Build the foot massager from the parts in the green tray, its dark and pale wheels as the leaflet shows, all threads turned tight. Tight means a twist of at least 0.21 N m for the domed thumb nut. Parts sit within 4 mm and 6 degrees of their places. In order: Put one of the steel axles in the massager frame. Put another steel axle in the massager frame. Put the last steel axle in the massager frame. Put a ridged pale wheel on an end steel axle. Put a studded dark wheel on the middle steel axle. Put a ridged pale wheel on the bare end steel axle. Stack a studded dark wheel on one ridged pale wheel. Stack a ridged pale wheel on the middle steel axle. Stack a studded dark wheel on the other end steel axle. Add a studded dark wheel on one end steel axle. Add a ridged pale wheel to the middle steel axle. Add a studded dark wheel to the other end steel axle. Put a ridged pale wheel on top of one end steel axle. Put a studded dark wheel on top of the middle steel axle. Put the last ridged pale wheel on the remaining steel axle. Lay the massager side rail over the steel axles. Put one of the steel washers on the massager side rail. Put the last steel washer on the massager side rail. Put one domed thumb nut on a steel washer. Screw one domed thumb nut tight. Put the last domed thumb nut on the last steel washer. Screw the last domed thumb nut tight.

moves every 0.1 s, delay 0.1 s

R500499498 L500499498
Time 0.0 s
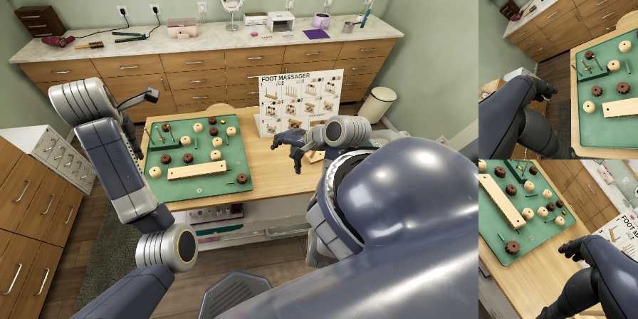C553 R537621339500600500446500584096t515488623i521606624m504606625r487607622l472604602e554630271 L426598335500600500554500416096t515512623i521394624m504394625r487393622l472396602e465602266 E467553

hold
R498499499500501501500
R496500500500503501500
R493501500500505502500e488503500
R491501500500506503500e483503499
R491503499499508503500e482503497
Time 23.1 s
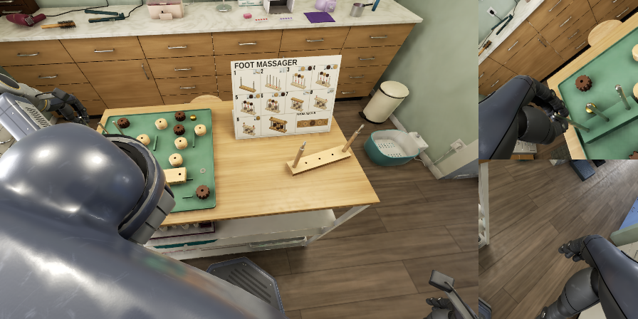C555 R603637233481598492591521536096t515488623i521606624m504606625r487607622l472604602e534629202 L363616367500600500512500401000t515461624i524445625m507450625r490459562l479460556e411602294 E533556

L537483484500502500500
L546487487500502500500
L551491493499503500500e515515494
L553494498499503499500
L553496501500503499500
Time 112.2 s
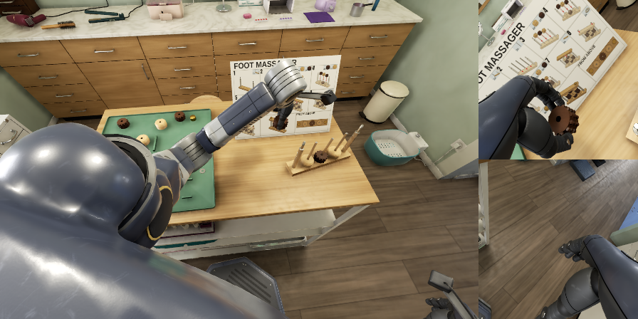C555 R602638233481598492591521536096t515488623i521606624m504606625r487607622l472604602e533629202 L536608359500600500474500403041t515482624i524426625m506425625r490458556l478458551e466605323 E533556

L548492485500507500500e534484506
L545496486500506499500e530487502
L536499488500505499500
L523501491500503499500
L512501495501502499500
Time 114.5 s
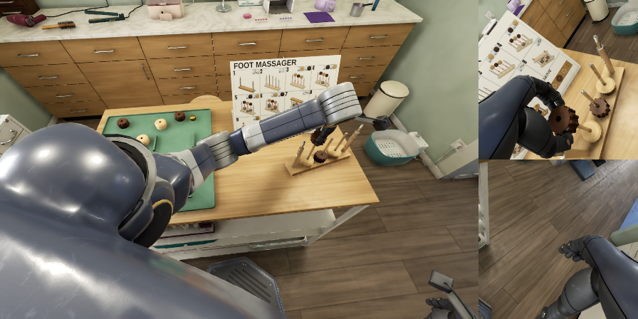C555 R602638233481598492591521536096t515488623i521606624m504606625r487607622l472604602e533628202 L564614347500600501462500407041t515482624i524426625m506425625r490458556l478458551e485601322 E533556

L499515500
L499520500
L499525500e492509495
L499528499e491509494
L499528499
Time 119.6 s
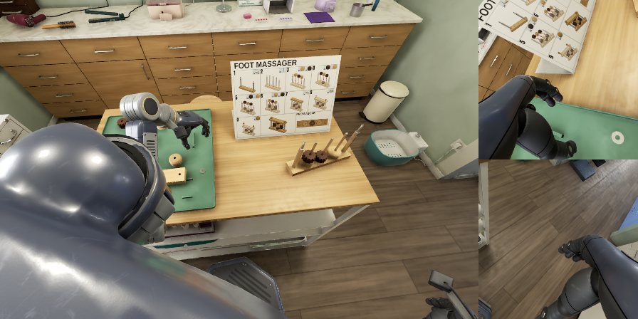C555 R603638234481598492591521536096t515488623i521606624m504606625r487607622l472604602e534629202 L459628355501600500434501425064t515493624i524414625m506414625r490460566l479461559e439626279 E533556

L460522491500504501500e506503493
L466521491499504501500t500501500i500499500e510503497
L477516492499503501500e507502499
L486510495500502500500e504501500
hold
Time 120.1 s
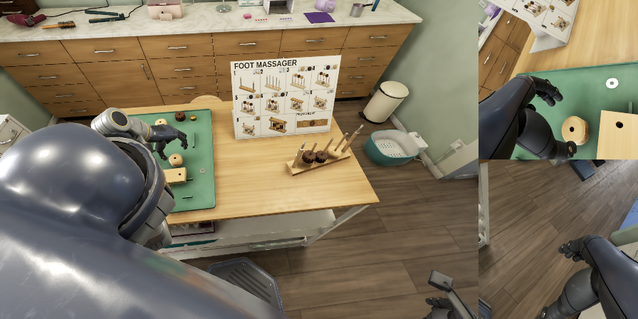C555 R603638234481598492591521536096t515488623i521606624m504606625r487607622l472604602e534629202 L439639350500600500429500430065t515493624i524413625m506413625r490460566l479461559e443627275 E533556

L499500499
hold
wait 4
L501499499
hold
hold
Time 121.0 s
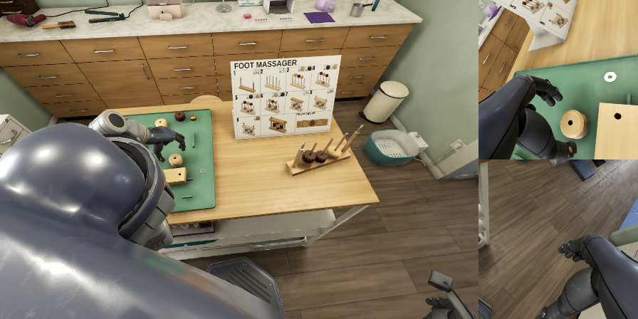C555 R603638234481598492591521536096t515488623i521606624m504606625r487607622l472604602e534629202 L438640350500600500428500430065t515494624i524413625m506413625r490460566l479461559e443628275 E533556

hold
L500504498t500499500
L500509498
L500514499t501495500i499503500m500502500r500500499
L500518499t500498500i500503500r500499500
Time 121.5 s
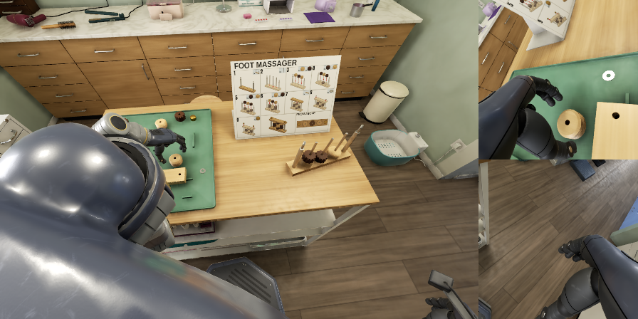C555 R603638234481598492591521536096t515488623i521606624m504606625r487607622l472604602e534629202 L438643350500600500428500430065t515493624i524413625m506413625r490460566l479461559e444628274 E533556

L500516499t500496500i500502500m500502500
L500510499t500501500i500501500
L500504499
L500501499t500501500
hold
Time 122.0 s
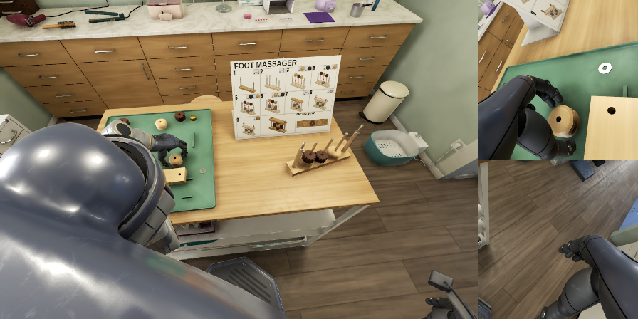C555 R603638234481598492591521536096t515488623i521606624m504606625r487607622l472604602e534629202 L438650350500600500428500430060t515491624i524416625m506415625r490459566l479461559e447629273 E533556

Lt500491500i500508500m500508500
Lt500488500i500512500m500512500
Lt500488500i500512500m500512500
Lt500498500i500501500m500501500
Lt500494499i500501499m500501499r500500498l500500499
Lt501489498i499502499m500503498r500500497l500500497
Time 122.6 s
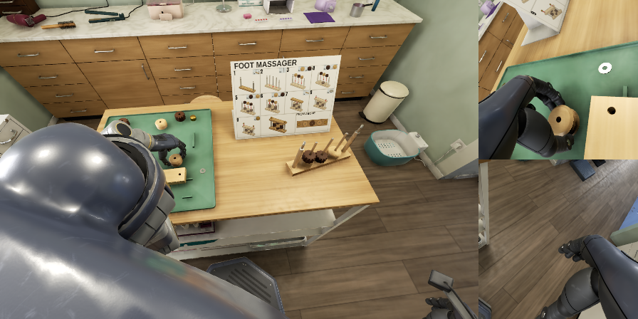C555 R603638234481598492591521536096t515488623i521606624m504606625r487607622l472604602e534629202 L438650350500600500428500430043t515483625i524425626m506425626r490459566l479461559e447629273 E533556

Li499504499
Lt501490498i499507499m500507498r500500497
Lm500507499r500500497l501499498
Ll501499498
Lt500489499r500500497l501499498
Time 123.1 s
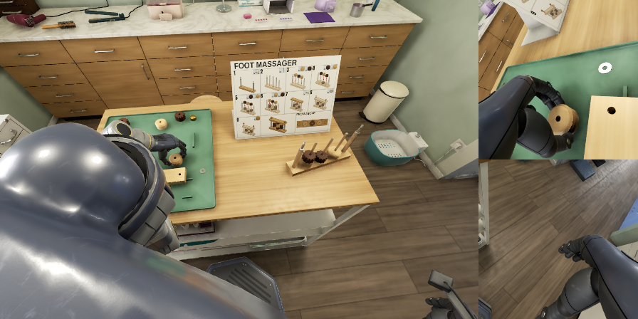C555 R603638234481598492591521536096t515488623i521606624m504606625r487607622l472604602e534629202 L438650350500600500428500430041t515481624i523425625m506424625r490459562l479461556e447629272 E533556

L500496499l500500498
L500490499
L505482500500499500500i500505500r500499497l500500498
L514473503500498500500
L526470506500497500500
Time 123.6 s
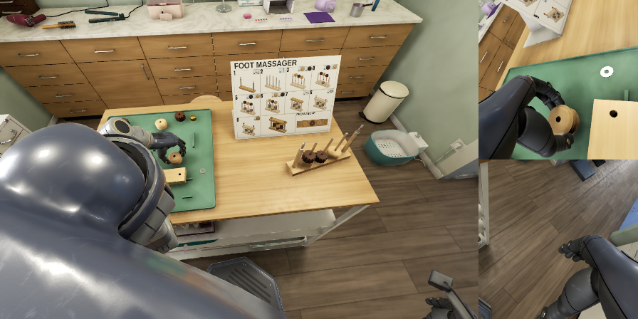C555 R603638234481598492591521536096t515488623i521606624m504606625r487607622l472604602e534629202 L438647350500600500429500430041t515482625i524426625m506425625r490460559l479460553e446629273 E533556

L537472507500496500500r500499499l500499499
L543476508500495500500
L546479508500494500500
L547482506500494500500t501489498i499505499r499499499
L548484504501495500500
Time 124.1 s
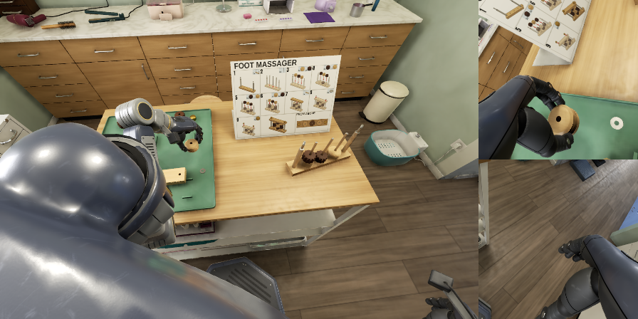C555 R603638234481598492591521536096t515488623i521606624m504606625r487607622l472604602e534629202 L459631355500600499435499424041t515481625i524425626m506425625r490458557l478459551e445628279 E533556

L548484503501495500500
L549484501500494499500
L549485500500494499500
L549486499501495500500
L549487499501495500500
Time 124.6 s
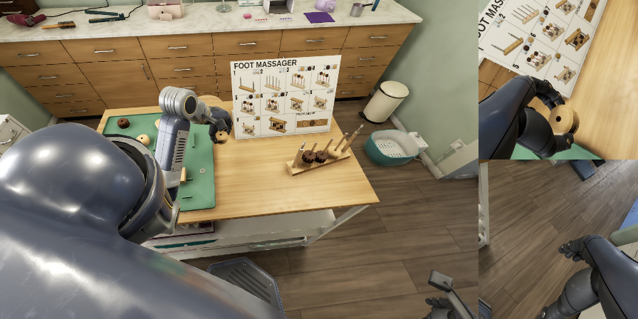C555 R603638233481598492591521536096t515488623i521606624m504606625r487607622l472604602e534628202 L486623357500600499443499418041t515481624i524425625m506425625r490457556l478459551e447626288 E533556

L549487499500494499500
L549487498500494499500
L549487498500495500500
L549486498500495500500
L549487498500495499500e526480531
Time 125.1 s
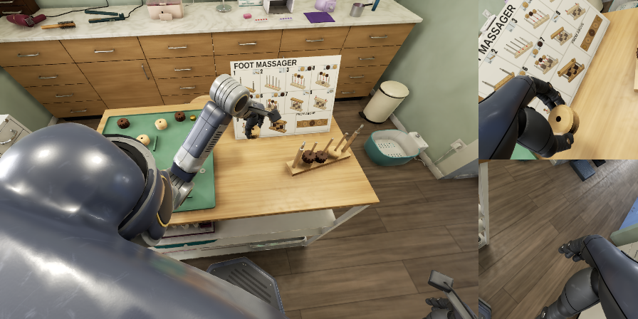C555 R603638233481598492591521536096t515488623i521606624m504606625r487607622l472604602e533628202 L511617357499600500451499413041t515481624i524425625m506425625r490457556l478459551e455619306 E533556

L549487498501495499500
L549487498501494500500
L549488498500494500500
L549489499500495499500
L549489498501495499500
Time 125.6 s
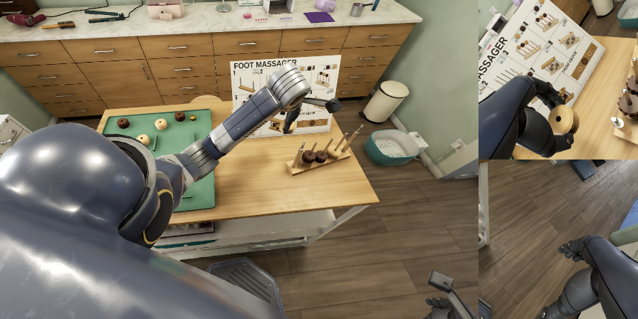C555 R602638233481598492591521536096t515488623i521606624m504606625r487607622l472604602e533628202 L542609356499600499462499407041t515481624i524425625m506425625r490457556l478459551e473607320 E533556

L549490498501495499500
L548493499500495499500e537475503
L544498499500495500500
L534501499501496500500
L522502499
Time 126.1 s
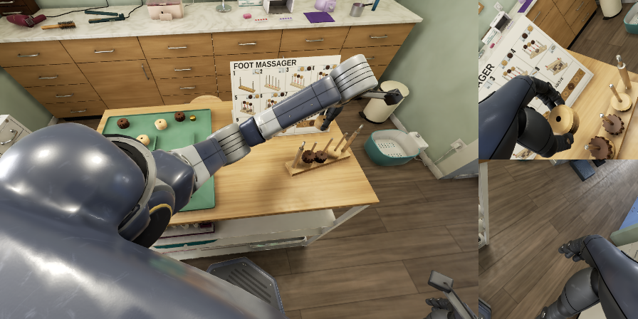C555 R602638233481598492591521536096t515488623i521606624m504606625r487607622l472604602e533628202 L569606356499600499471499404041t515481624i524425625m506425625r490457556l478459551e494594323 E533556

L511501500500499499500
L503500500
hold
hold
hold
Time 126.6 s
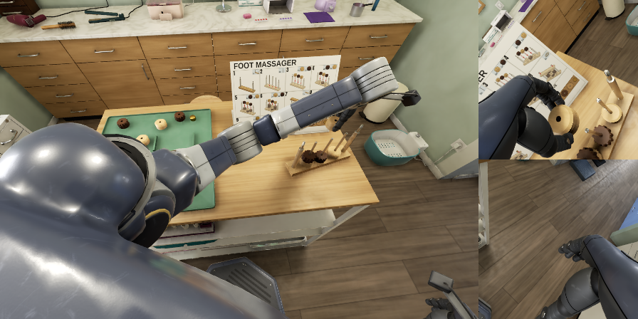C555 R602638233481598492591521536096t515488623i521606624m504606625r487607622l472604602e533628202 L576606356500600499474499403041t515481624i524425625m506425625r490457556l478459551e500591321 E533556

hold
hold
L498500500
hold
L498499499
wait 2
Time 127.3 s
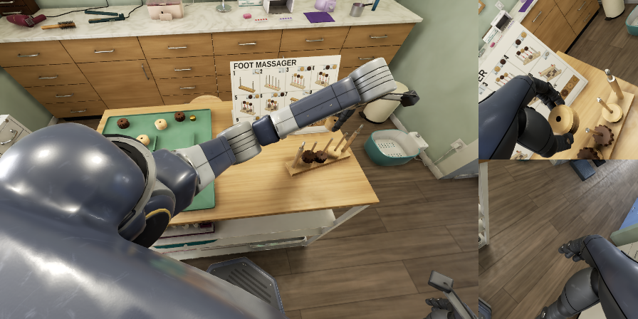C555 R602638233481598492591521536096t515488623i521606624m504606625r487607622l472604602e533628202 L575606356500600499474499404041t515481624i524425625m506425625r490457556l478459551e499591321 E533556

L501503496
L503508492
L505512488
L505513488
L503512492
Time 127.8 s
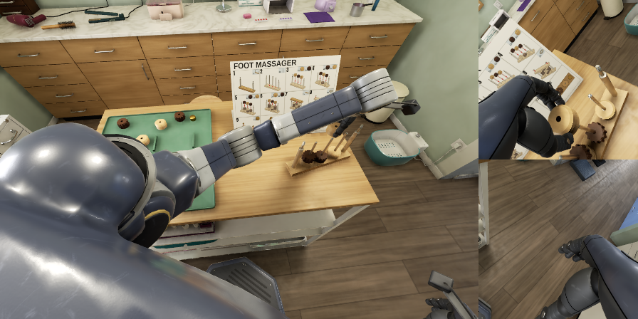C555 R602638233481598492591521536096t515488623i521606624m504606625r487607622l472604602e533628202 L577610353500600499474499404041t515481624i524425625m506425625r490457556l478459551e500593320 E533556

L501510496
L499509498
L498510499
L498514501
L498520502
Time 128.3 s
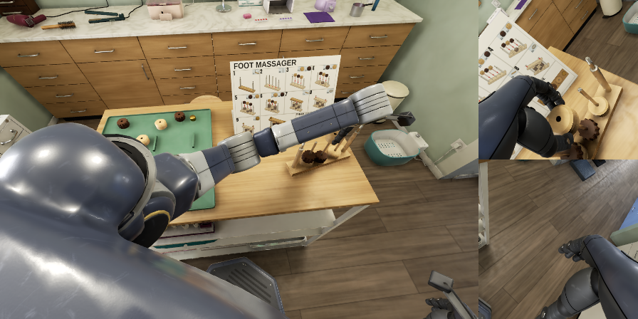C555 R602638233481598492591521536096t515488623i521606624m504606625r487607622l472604602e533628202 L578617351500600500474499404041t515481624i524425625m506425625r490457556l478459551e499596318 E533556

L498525501
L498528501e493510497
L498529500e493509497
L499528500
L499522500
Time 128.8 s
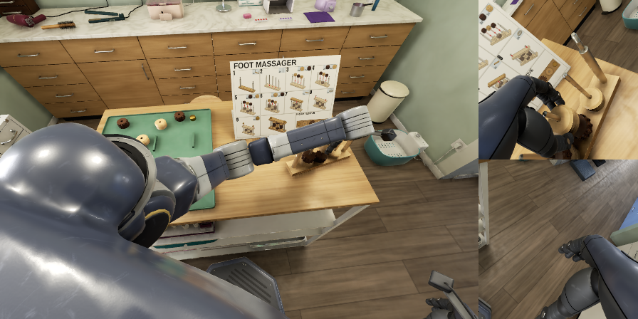C555 R602638233481598492591521536096t515488623i521606624m504606625r487607622l472604602e533628202 L578631352499600499474499404041t515481624i524425625m506425625r490457556l478459551e496602316 E533556

L499515499
L499507499
hold
hold
hold
Lt500494499i500503499m500503499
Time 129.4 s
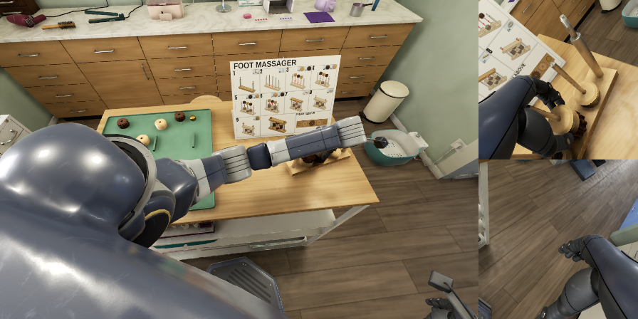C555 R602638233481598492591521536096t515488623i521606624m504606625r487607622l472604602e533628202 L578638352500600499474499404041t515481624i524425625m506425625r490457556l478459551e494604314 E533556

Lt501500500i500501500m500501500
Lt500501500i500498500m500498500
Lt500502500i500497500m500497500
Lt500503500i500496500m500496500
Lt500507500i500493500m500493500r500501502l500501502
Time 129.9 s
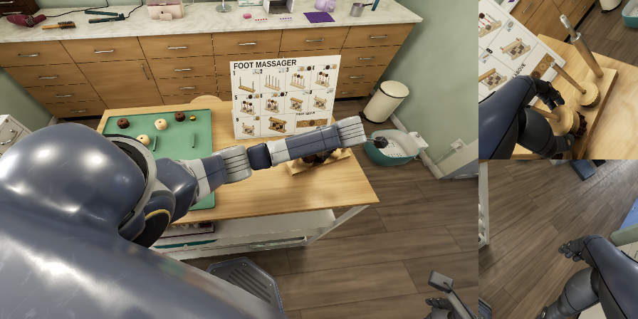C555 R602638233481598492591521536096t515488623i521606624m504606625r487607622l472604602e533628202 L578638352500600499474499404046t515484624i524423625m506422625r490457556l478459551e494604314 E533556

Lm500495500r501503503l500501504
Lr500502506l500501503
Ll501501505
Lr500500503l501501504
L499496499r500500502l501501504
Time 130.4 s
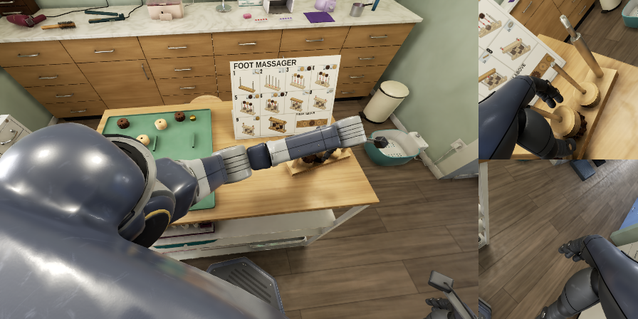C555 R602638233481598492591521536096t515488623i521606624m504606625r487607622l472604602e533628202 L578638352500600499474499404058t515490624i524417625m506417625r490460562l478460556e494604314 E533556

L499490499r500500502l500500502
L499480499r500500502
L499470500r500500502l500500501
L497463500r500500502
L494462501
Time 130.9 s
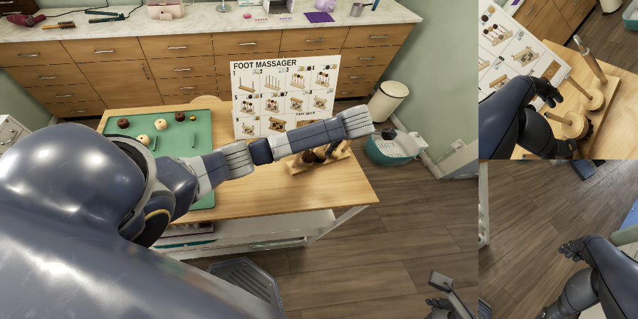C555 R602638233481598492591521536096t515488623i521606624m504606625r487607622l472604602e533628202 L577628352500600500474500404058t515490624i524417625m506417625r490460565l478461559e496602315 E533556

L483466506500498500500i500499500m500499500
L468473512500496500500e484497512
L457481515500496500500e475503512
L452488516500496500500e471509508
L450494516500496500500t500501500e470512504
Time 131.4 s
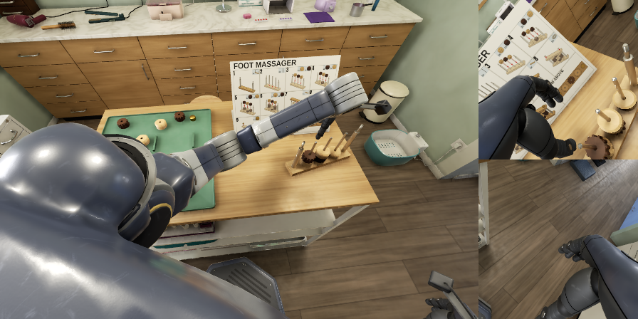C555 R602638233481598492591521536096t515488623i521606624m504606625r487607622l472604602e533628202 L562613358500600500479500402059t515490624i524416625m506416625r490460566l478461560e490599321 E533556

L450497515500496501500e469512501
L450499514500495501500m500499500e469512499
L450501513500495500500e469512496
L450503513500496500500i500499500
L450504513500496501500
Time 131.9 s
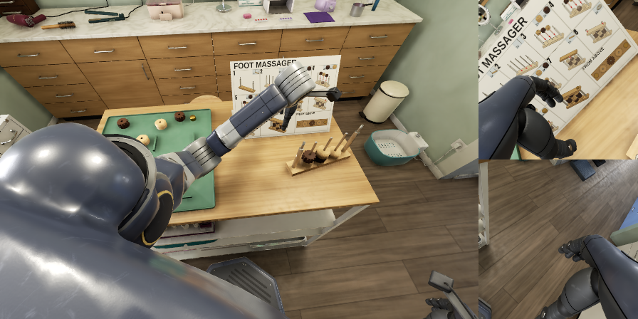C555 R602638233481598492591521536096t515488623i521606624m504606625r487607622l472604602e533629202 L535612366501600500487500401060t515491625i524416625m506415625r490460566l478461560e472607321 E533556

L450504513500495501500
L450504513500495500500
L451505513500496500500t500501500m500499500
L451506514500496501500e475508489
L451506514500496501500i500499500e477506489
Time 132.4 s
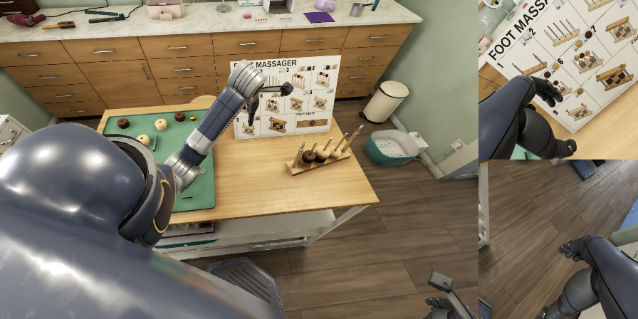C555 R602638233481598492591521536096t515488623i521606624m504606625r487607622l472604602e533628202 L507615374500600500495500400061t515491625i524415625m507415625r490460566l478461560e458614314 E533556

L452507515500496500500e480506487
L452508516500495500500e483505488
L453509518500495500500e485504490
L454510520500496500500t500501500m500499500e486502492
L455511521501496500500e487500494
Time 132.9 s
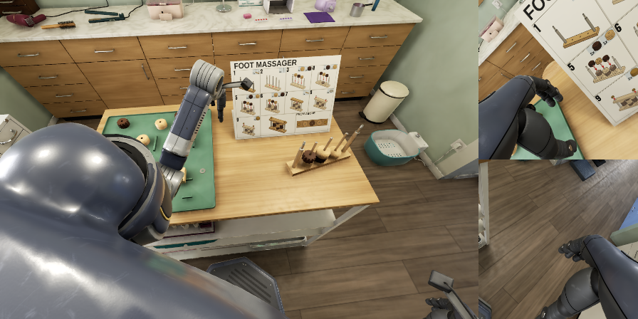C555 R602638233481598492591521536096t515488623i521606624m504606625r487607622l472604602e533628202 L480620384500600500504500400062t515492625i524414625m507414625r490460566l478461560e447617307 E533556

L455511522501495500500i500499500
L456512522501495501500
L457512523501496501500
L458513523500496500500
L458515523500495500500t500501500
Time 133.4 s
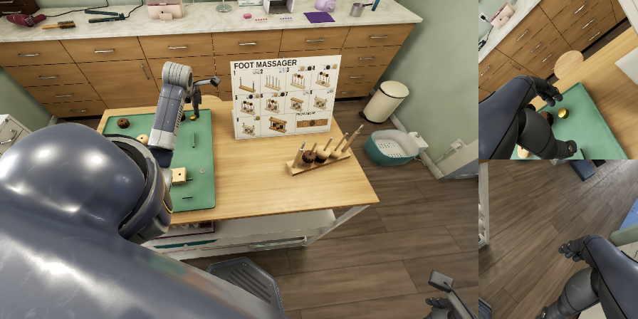C555 R603638233481598492591521536096t515488623i521606624m504606625r487607622l472604602e534628202 L455627397500600500512500401064t515492625i524414625m507414625r490460566l478461560e441616306 E533556

L459517524501495500500
L461518522501496500500e490491506
L465519519501496500500e491491506
L473517515501497500500i500499500m500499500e495494505
L483512509501498501500e497497504
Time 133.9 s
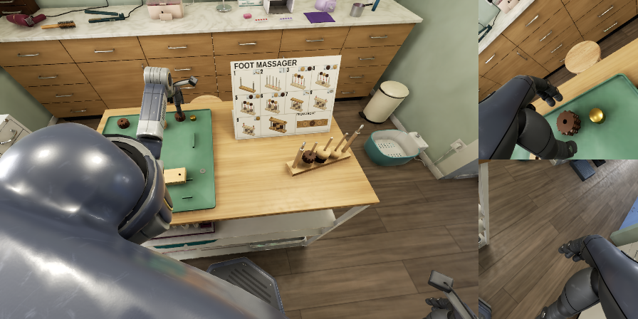C555 R603638233481598492591521536096t515488623i521606624m504606625r487607622l472604602e534628202 L436637408501600499520499402064t515493625i524413625m507413625r490460566l478461560e436611309 E533556

L492506504e499498502
hold
hold
hold
hold
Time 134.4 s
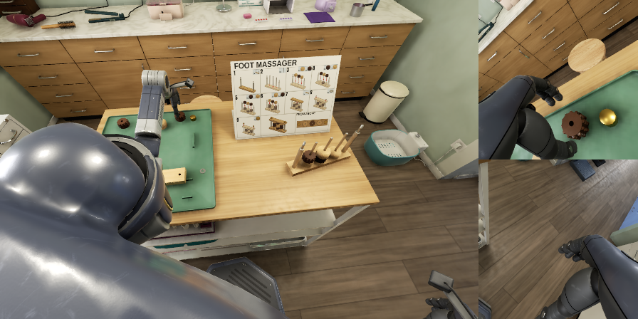C555 R603638233481598492591521536096t515488623i521606624m504606625r487607622l472604602e534628202 L431640411500600500521500402065t515493625i524413625m507413625r490460566l478461560e435610310 E533556

hold
hold
L502499498
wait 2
L500498499
hold
L500499499t500499500i499501500m500501500
L500503499t499500500
